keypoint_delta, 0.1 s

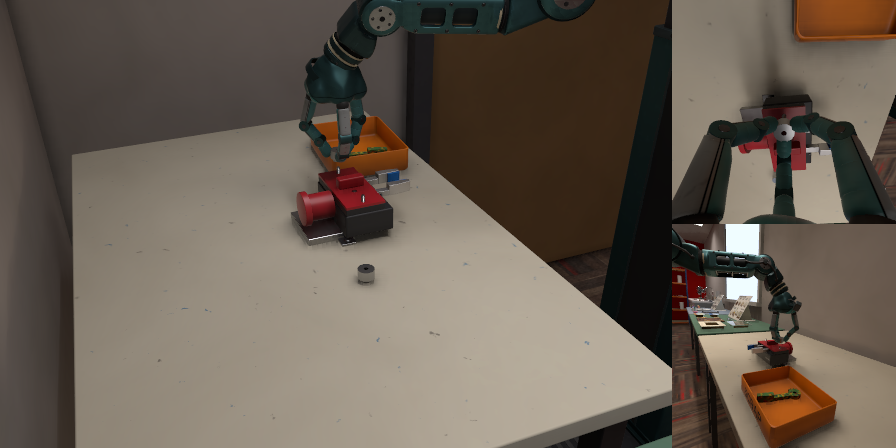R -12 431 1008, 0 100 0, 96 0 -27, 17, tips 0 -17 149, 15 8 150, -14 8 149. Base. Camera 535, -2 49 87, 100 3 0

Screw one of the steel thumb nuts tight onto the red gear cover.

R500504500479500506521500494t500535473i458476454m542476455 B500500500
